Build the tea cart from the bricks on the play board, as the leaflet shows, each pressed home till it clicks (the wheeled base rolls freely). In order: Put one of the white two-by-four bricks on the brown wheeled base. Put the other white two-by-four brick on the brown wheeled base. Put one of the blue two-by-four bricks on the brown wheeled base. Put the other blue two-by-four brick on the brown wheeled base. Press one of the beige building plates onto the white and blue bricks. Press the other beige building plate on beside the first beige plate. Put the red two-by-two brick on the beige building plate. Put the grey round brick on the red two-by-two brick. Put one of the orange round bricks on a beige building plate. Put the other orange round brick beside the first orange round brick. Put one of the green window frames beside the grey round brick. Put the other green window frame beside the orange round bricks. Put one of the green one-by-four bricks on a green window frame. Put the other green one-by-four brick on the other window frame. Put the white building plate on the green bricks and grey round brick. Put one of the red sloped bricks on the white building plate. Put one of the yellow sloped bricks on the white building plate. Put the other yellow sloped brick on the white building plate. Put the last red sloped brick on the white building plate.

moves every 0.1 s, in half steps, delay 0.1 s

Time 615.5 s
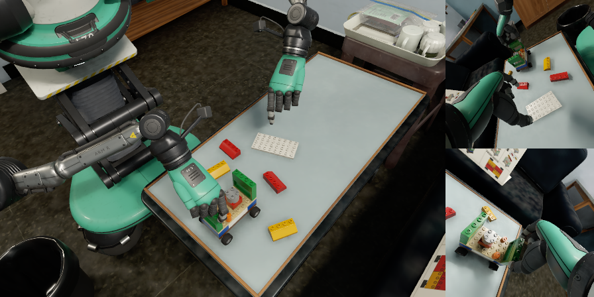C549 R483643335500600495568496427040t515507624i515579625m506545562r490543556l478542551e384609334 L527634402500600500543500591053t515500624i515406625m506457574r490460566l479461560e516542489

R500512500506500505500
R501512497512500511500
R501512496512500513500
R501510497510500512500
R499510498507500508500
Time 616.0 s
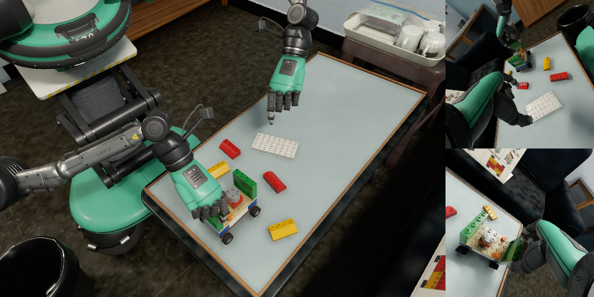C549 R483643335496600499568502427040t516507624i515579625m506545562r490543556l478542551e386609334 L527634402500600500542500591053t515500624i515406625m506457574r490460566l479461560e516542489

R498510501503500503500t502533495i503470493
R496508501494500495500
R495510504491500490500t502532495i504472493
R495510504491502490500
Rt502530496i504473494
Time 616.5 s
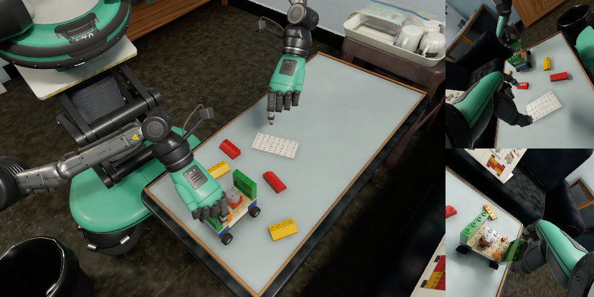C549 R483643335498600498569499427040t515507624i514579625m506545562r490543556l478542551e385610334 L527634402500600500543500591053t515500624i515406625m506457574r490460566l479461560e516542489

R498510501501500504500
R499510498506500506500t502530496i503471493
R499510498506500506500
hold
R498510501498500501500
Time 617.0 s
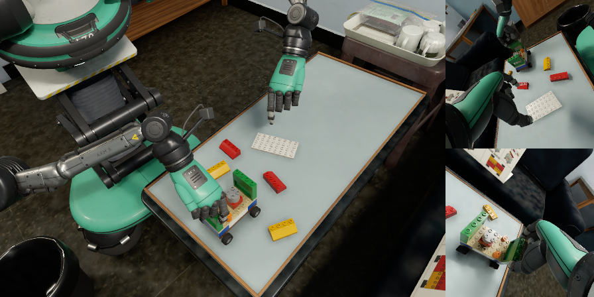C549 R483643335497600499568502427040t515507624i514579625m506545562r490543556l478542551e385610335 L527634402500600500542500591053t515500624i515406625m506457574r490460566l479461560e516542489

R498510501497500499500
hold
hold
hold
R500500500
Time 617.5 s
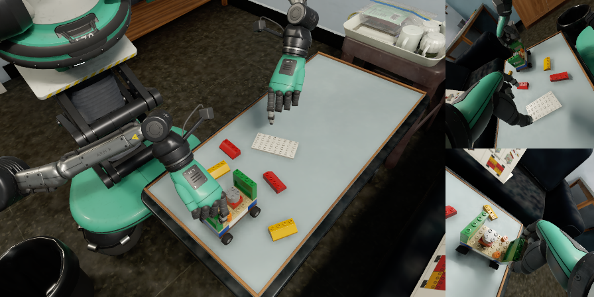C549 R483643335497600498568500427040t515507624i514579625m506545562r490543556l478542551e385610335 L527634402500600500542500591053t515500624i515406625m506457574r490460566l479461560e516542489

R498500501t502524498i504478496
R498500501t500508500i501492500
Rt500499500i499500500
R498498501i499501500
Rt500498500i500501500
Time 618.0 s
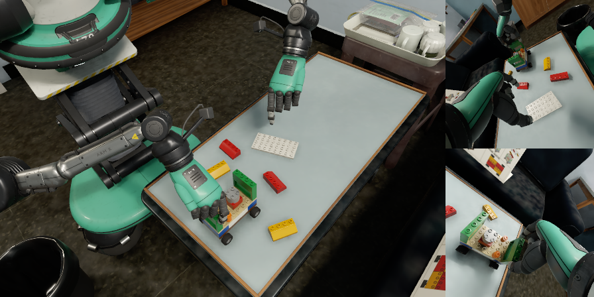C549 R483643335497600498568501427043t515505624i513581625m506545562r490543556l478542551e385610335 L527634402500600500542500591053t515500624i515406625m506457574r490460566l479461560e516542489

Rt500498500i500501500
R500500500t500495500i500507500m500500502r500499501l500499501
Rt500493500i501514500m500499506r500498504l500500503
Rt500496500i501511500m500498507r500499504l500499503
Rt500499500i501505500m500499507r500499507l501498506
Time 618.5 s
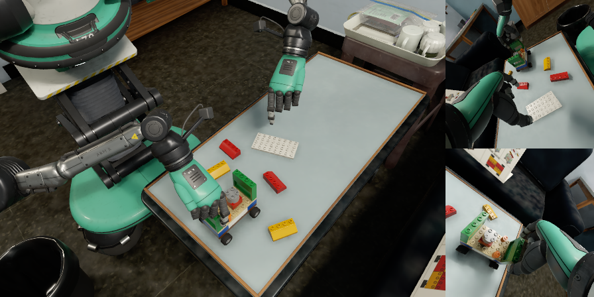C549 R483643335497600498568501427054t515499624i514592625m506544566r490541559l478541553e385610335 L527634402500600500543500591053t515500624i515406625m506457574r490460566l479461560e516542489

Rt500502500m500500506
Ri501499500r500499505l500500503
R499498503r500500502l500500502
R499496503m500500501r500500502
R500496500r500500501
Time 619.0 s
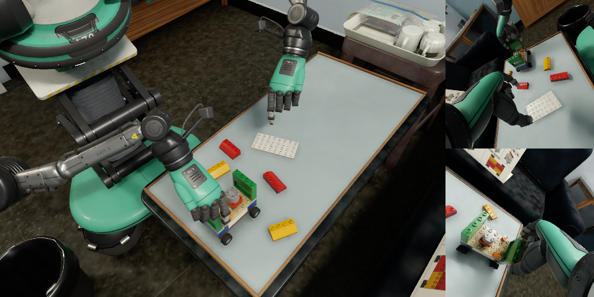C549 R483643335497600498568501427053t515500624i515593625m506543573r490540565l478539559e385610335 L527634402500600500542500591053t515500624i515406625m506457574r490460566l479461560e516542489

R499494498l501500501
R497494499
R497496499
hold
hold
hold
